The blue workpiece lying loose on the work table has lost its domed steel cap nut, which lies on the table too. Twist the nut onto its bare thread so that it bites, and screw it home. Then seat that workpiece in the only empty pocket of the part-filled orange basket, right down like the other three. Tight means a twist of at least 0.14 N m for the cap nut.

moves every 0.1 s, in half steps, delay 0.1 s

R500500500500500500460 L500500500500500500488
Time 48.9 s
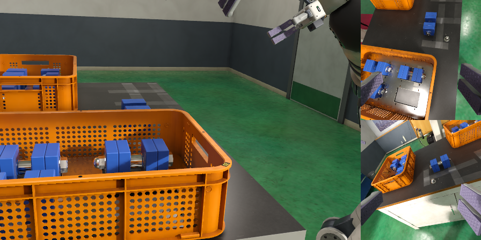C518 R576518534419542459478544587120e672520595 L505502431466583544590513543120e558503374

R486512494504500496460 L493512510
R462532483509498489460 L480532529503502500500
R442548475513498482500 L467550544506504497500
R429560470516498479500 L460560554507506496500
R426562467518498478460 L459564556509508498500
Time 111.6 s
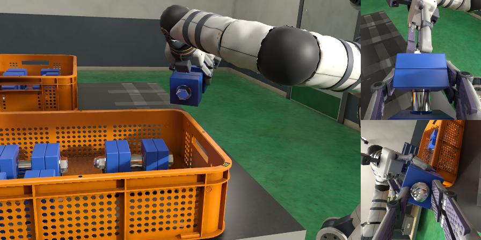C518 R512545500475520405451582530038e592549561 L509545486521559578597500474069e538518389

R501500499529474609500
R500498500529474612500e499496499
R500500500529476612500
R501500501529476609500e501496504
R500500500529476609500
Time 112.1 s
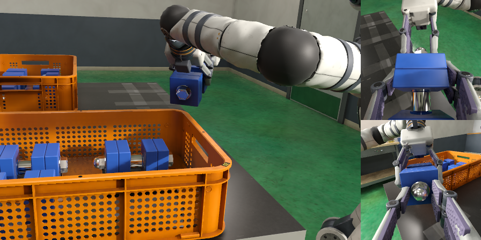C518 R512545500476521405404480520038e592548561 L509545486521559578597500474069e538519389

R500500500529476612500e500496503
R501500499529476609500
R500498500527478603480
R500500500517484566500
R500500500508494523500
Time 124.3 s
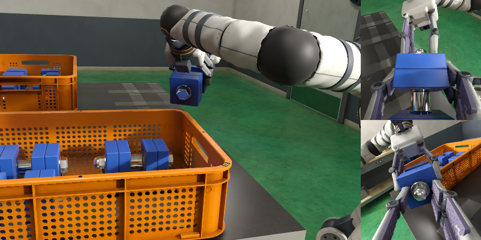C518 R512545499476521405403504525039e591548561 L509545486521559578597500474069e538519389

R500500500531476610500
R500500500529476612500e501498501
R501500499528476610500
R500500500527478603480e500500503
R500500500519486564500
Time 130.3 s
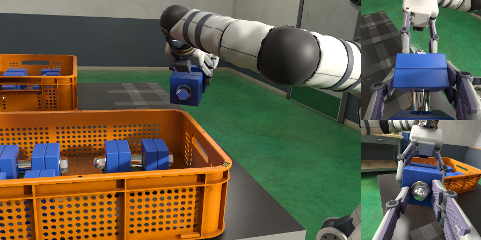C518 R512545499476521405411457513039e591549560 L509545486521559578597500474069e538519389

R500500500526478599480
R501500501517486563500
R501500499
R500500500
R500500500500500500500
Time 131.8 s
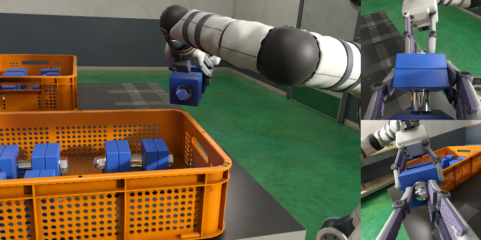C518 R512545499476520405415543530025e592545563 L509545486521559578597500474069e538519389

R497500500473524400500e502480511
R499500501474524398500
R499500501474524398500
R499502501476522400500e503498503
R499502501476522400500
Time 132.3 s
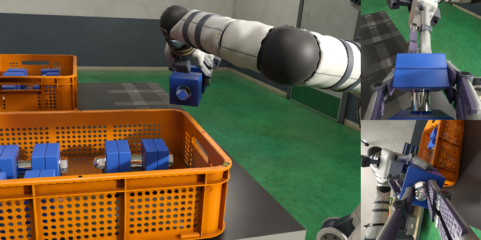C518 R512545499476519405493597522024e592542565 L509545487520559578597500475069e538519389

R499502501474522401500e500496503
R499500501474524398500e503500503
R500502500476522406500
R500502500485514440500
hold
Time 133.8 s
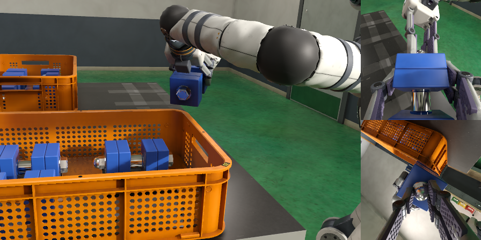C518 R512545499475520405587547487024e593541566 L509545487521559578597499474069e538519389

R500502500495506480500
R500502500498504486500
R500502500499502490500
R500502500498502491500
R500502500498504491500
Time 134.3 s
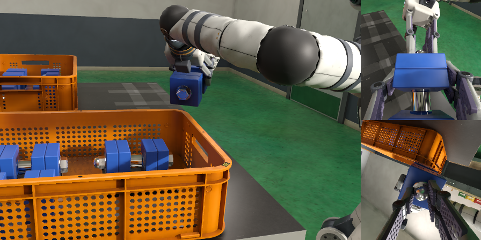C518 R512545499475520405592536483024e593541566 L509545486521559578597499474069e538519389

R500502500499504490500
R500500500500498503500 L500498500500500500500
hold
hold
R501498499501500501500
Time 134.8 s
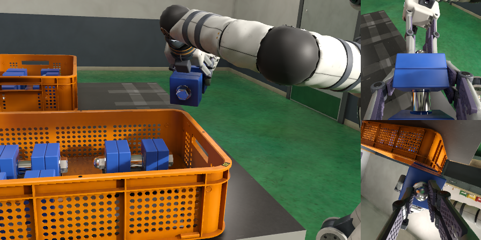C518 R512545499475520405592535483024e593541566 L509545487521559578597500474069e538519389

hold
R501500499499500499500
R501500499498502491500
R500500500498502489500
hold
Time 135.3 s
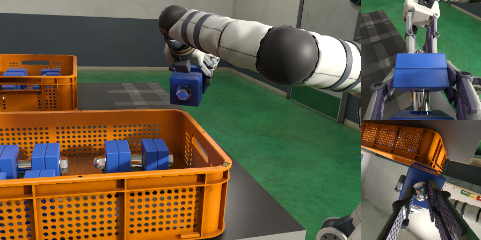C518 R512545499474520405593531482024e593541566 L509545486523559578596498474069e538519389

hold
L501498499500498506500
hold
R500498500499502496500
R500498500
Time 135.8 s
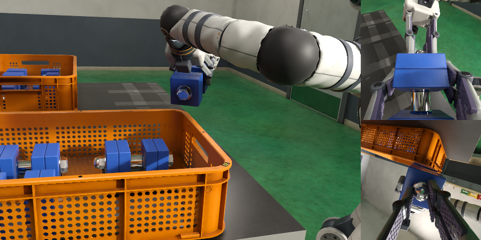C518 R512545499475521405594530481024e593541566 L509545486521559578597499474069e538519389

L500498500
hold
R500500500499500499516
hold
L499498499500500503500
hold
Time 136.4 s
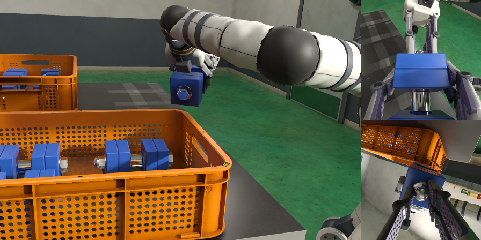C518 R512545499475520405594530481040e592541566 L509545486521559578597500474069e538519389

hold
hold
R502498509500502500520 L500498500499500499500
R507494526
R514490544503504500500 L499492496499498499500
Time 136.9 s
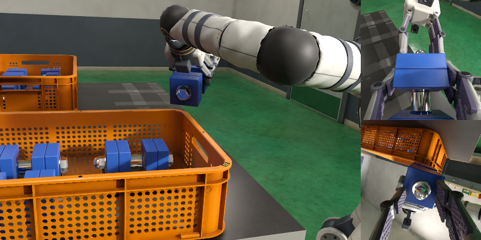C518 R513544502474520406594529480060e594541567 L509545486521559578597499475069e538519389

R519486553511508503500 L496480484499490499500
R519486553520514506500 L491468470497480500500
R517490542522520507500 L488460460497474500500
R513494532524522508500 L482458451497468497500
R512492527525522510500 L481464447496464496500
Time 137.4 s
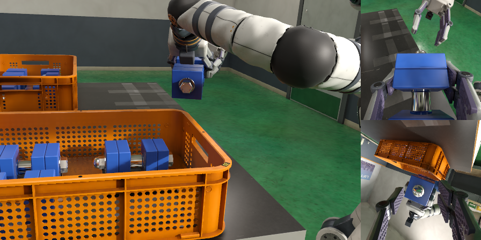C518 R517541513459533415588538472060e604534580 L506537478506560580600498494069e544519381

R513490526525520507500 L481472447496464496500
R514492527525520507500 L481478447497464497500
R513492529527522508500 L481484444496464498500
R512492527525522510500 L481490444494464497500
R512492527524522508500 L480492445496464496500
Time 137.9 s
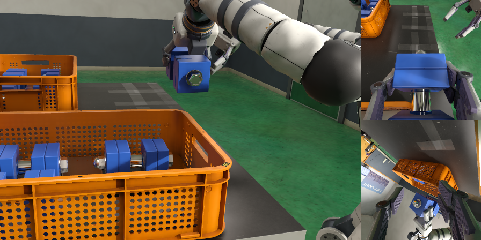C518 R520539520440547435578552465060e615520587 L501533463481563575596495528069e552523373

R513492526525522507500 L480496445497462497500
R512490525522520507500 L481498444496462498500
R510492520518516505500 L481500444494464497500
R508494517514512503500 L481502444496464496500
L481504444496464496500
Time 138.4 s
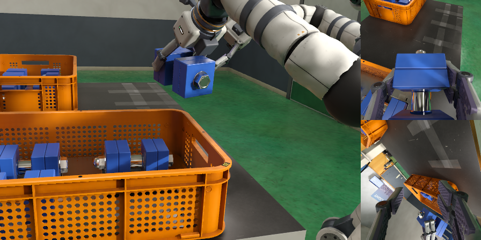C518 R523537527427552455568563464060e622507588 L495533448458565563580494559069e559528368

R501500501503502500500 L483504443496462496500
L481504444494462497500
L481502444494462497500
L481502444496464496500
L481502444496464496500
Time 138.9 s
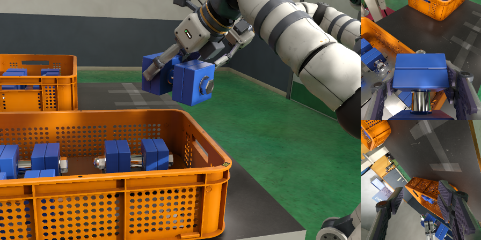C518 R523537527427553457568564464060e622506587 L490534431440569541552493585069e562531366

L482502445494462497500
L484502444494462497500
L483504443496462496500
L483504443496464496500
L483502443494464497500
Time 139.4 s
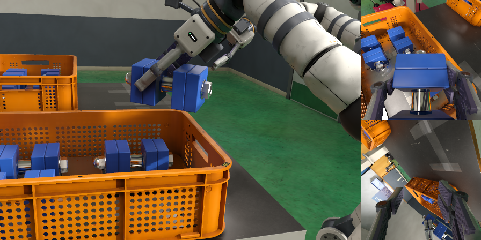C518 R523537527427553457568564464060e622506587 L485536417433571519522495597069e563532365

L484502444494462497500
L484504444496462496500
L483512443496462496500
L484526444496462496500
L485546451494466497500
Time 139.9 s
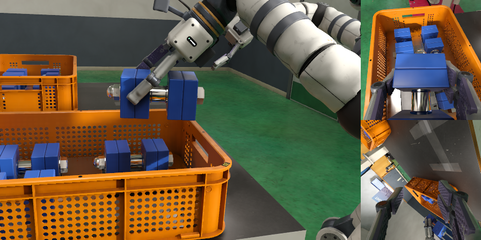C518 R523537527427553457568564464060e622506587 L480540401433573491484498599069e562531366

L490574466496478496500
L497596481497488497500
L502600493
L504590499
L504572502
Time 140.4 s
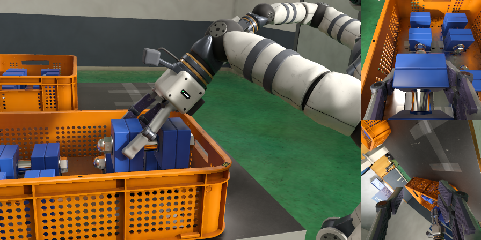C518 R523537527427553457568564464060e622506587 L479563397434573484475499597069e567536364

L503548503
L504522502
L503506500
hold
hold
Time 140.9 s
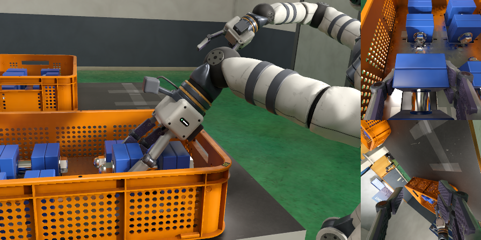C518 R523537527427553457568564464060e622506587 L479569397434574484476499597069e568537363

L501498501500500497500
L500502500
L497506497
L496508496
L497508497
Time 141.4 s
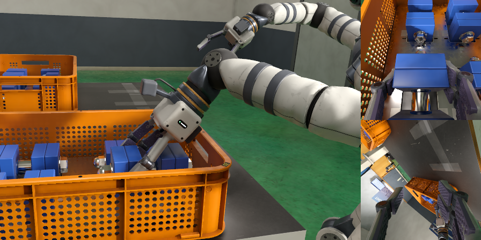C518 R523537527427553457568564464060e622506587 L478571396435574484476500597069e568537363

L499508499
L497508497
L497508497
L499506499
L503508500
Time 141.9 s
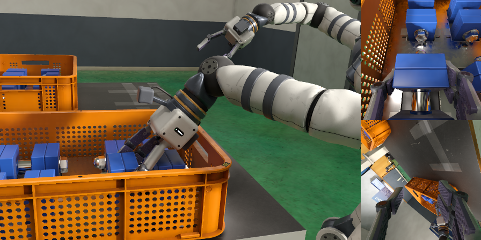C518 R523537527427553457568564464060e622506587 L477574396435574484476500597069e568537363

L503508500
L501508501
L501508501
L501508501
L503508500
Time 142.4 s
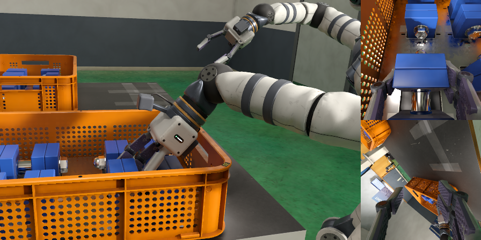C518 R523537527427553457568564464060e622506587 L478577396435574484476500597069e568538363

L501508499
L500508500
L501506501
L501506501
L503508500
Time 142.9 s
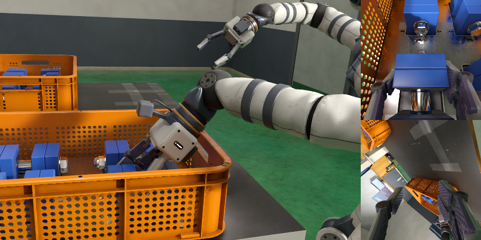C518 R523537527427553457568564464060e622506587 L477580396435574484476500597069e568538363

L503508500
L503512500
L501516499
L500498500
hold
hold
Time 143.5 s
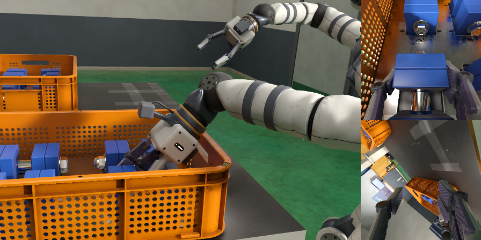C518 R523538527427553457568564464060e622506587 L477580396435574484476500597069e568538363

L503498500500500500500
hold
hold
L500500500501500499522
hold
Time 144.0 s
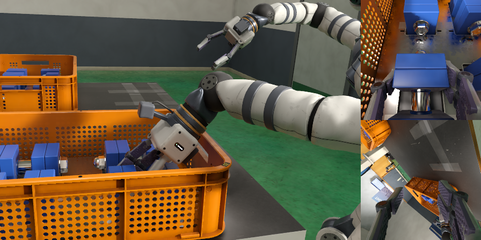C518 R523537527427553457568564464060e622506587 L478580396434574484476500597069e569538363

hold
hold
hold
hold
hold
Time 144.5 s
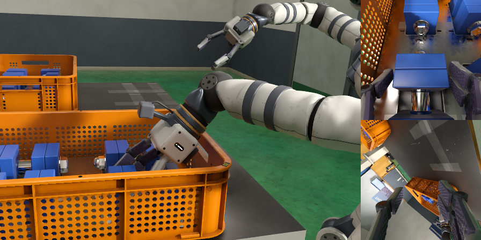C518 R523537527427553457568564464060e622506587 L478580396434574484476499597092e568538363

hold
L503488500
L507466502
L511440503
L514416503
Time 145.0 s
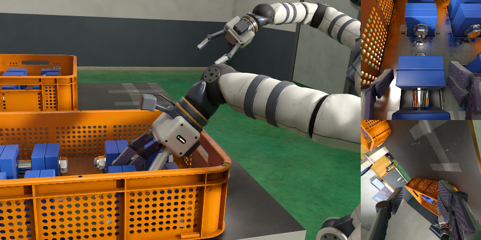C518 R523537527427553457568564464060e622506587 L480570396434574485476499597092e569538363

L515402505
L514396503
L513394505499500499500
L511392503
L508400503
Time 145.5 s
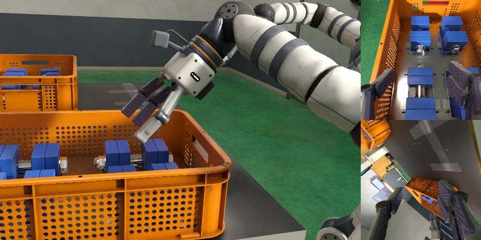C518 R523537527427553457568564464060e622506587 L483545397435574485477499597092e564534365

L507416502
L504442502
L501474501
L500494500
hold
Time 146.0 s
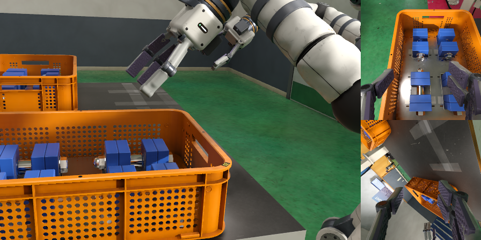C518 R523537527427553457568564464060e622506587 L484532397435574485476499597092e560529367

hold
hold
hold
hold
hold
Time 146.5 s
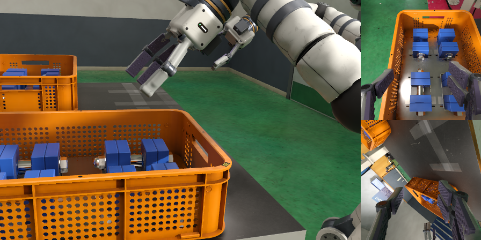C518 R523537527427553457568564464060e622506587 L484532397435574485476500597092e560529367

hold
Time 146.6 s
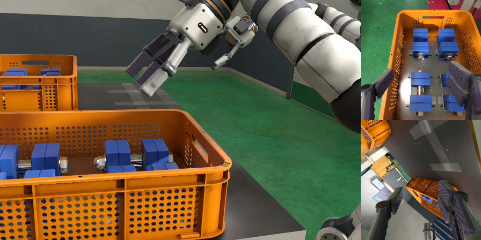C518 R523537527427553457568564464060e622506587 L484532397435574485476500597092e560529367

hold
hold
hold
hold
hold
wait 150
done
